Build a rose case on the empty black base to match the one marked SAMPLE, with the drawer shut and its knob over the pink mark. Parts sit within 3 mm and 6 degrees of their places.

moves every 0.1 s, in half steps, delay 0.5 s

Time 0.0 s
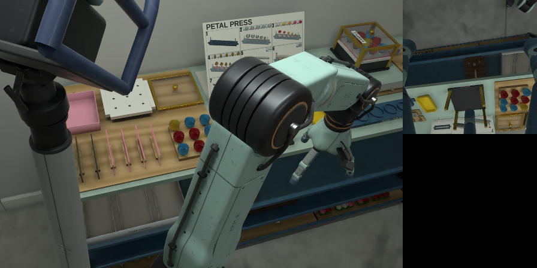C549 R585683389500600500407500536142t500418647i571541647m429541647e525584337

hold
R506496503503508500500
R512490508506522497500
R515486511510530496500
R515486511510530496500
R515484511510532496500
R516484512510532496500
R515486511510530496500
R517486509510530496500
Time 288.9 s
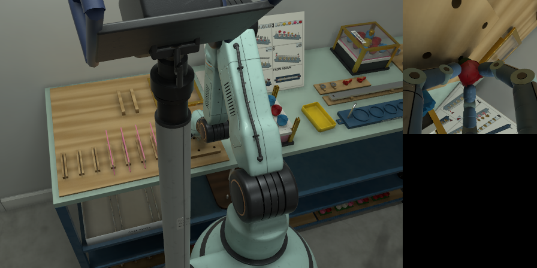C549 R510743476476566571470425559028t500478645i519510645m480511645e524615432

hold
hold
hold
hold
R500500500i495500499m507495497
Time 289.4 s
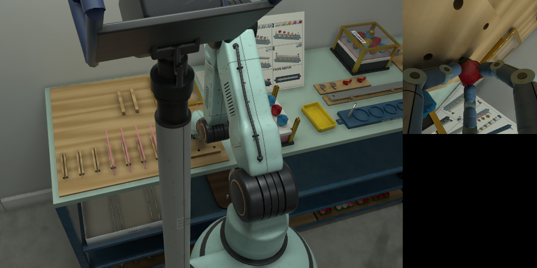C549 R510744476476566571470425559028t500479645i519511645m480511645e524615432

Rt500501500i498500500m503498499
R500498500t500499500i501500500m499500500
Rt500497500i503501500m497501500
R501498499t500500499i500500499m500500499
R501496499t500499500i501501500m499501500
R501494499t500495500i504503500m496503500
R500492497496500498500t500493501i506504501m495503501
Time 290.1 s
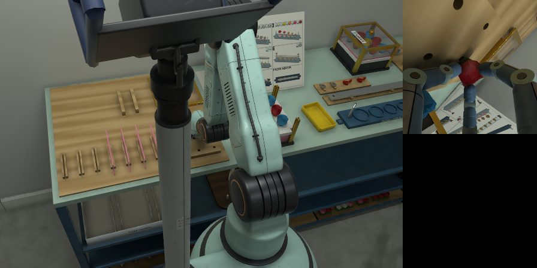C549 R510744476476566571470425559029t500478645i519511646m480512645e524615432

R500490497493500498500t500493501i506504501m495503501
R500488497489500497500
R501486499485500495500m498501501
R500484500482500492500t500499501
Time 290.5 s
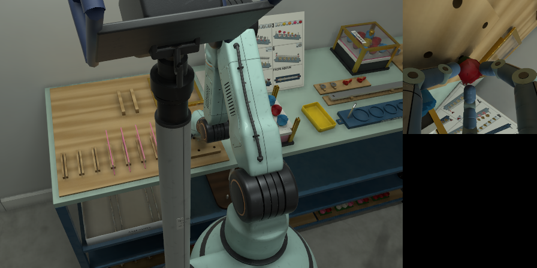C549 R510743476476566571470425559034t500475645i521512645m478513645e525614431

R499486501478498490500i501501500
R498488504478494488500
R498490507481490485500
R495492507482484484500
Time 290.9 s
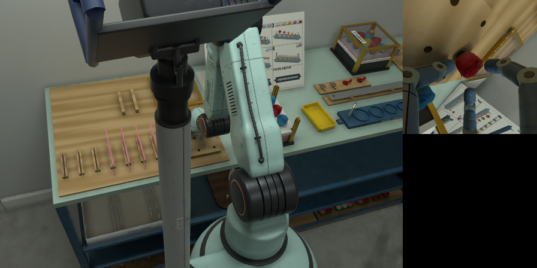C549 R510740475478572566468431565046t500469646i527515646m473516646e526609426

R494492508481480482500
R495494507481478482500
R497496506484476482500
R497498506485476484500
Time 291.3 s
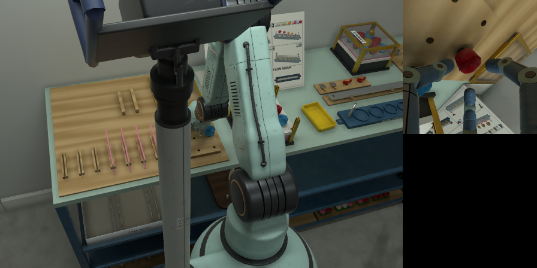C549 R510738475483583554459444573048t500468647i528516646m472516647e528602420

R497500506484476485500
R498500504484476485500
R498500504482476486500
R498500504484476488500
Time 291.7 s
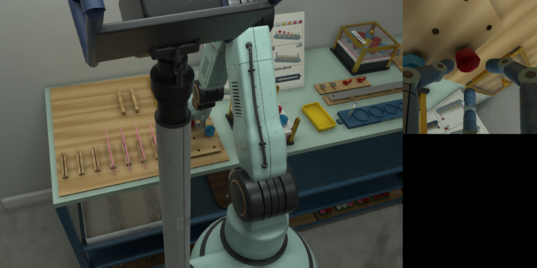C549 R509737476486590541443459571048t500468647i528516646m472516647e528601418

R498502504483478491500
R497502506482478489500
R498502507481480491500
R498504504482486492500
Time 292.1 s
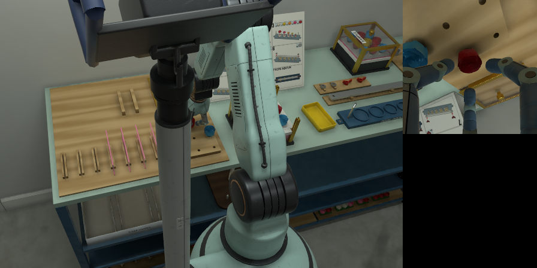C549 R509737477491595529427474563048t500468647i528516646m472516647e528601418

R498504504483490494500
R498504504485492495500
R497504503486496497500
R499502501
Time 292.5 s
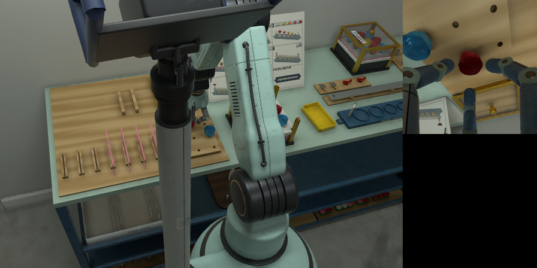C549 R509737477496599513414490551048t500468647i528516646m472516647e527604422

hold
hold
R500510500
R499520501
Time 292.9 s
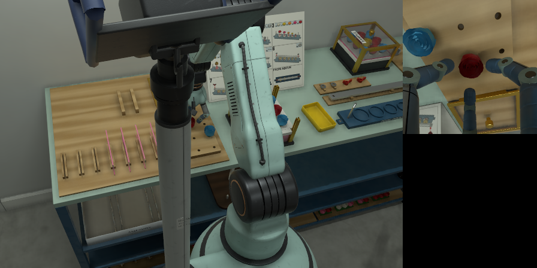C549 R508738478499600502411498546048t500468647i528516646m472516647e526607425

R499524501
R500522500
R499522499
R499520499
